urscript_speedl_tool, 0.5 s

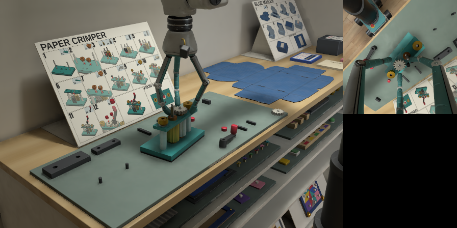R 17 373 890, -1 100 1, -92 -1 40, 55, tips 0 -33 199, 29 17 199, -30 17 199. Base. Camera 485, 0 40 92, 100 1 0

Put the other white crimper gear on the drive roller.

speedl(in_tool([-0.032, -0.022, -0.074, 0.00, 0.00, -0.12]), a=5)
rq_move(176)
set_thumb([0.000, 0.000, 0.000])
set_index([0.000, 0.000, 0.000])
set_middle([0.002, -0.002, 0.000])
set_base([0.000, 0.000, 0.000])
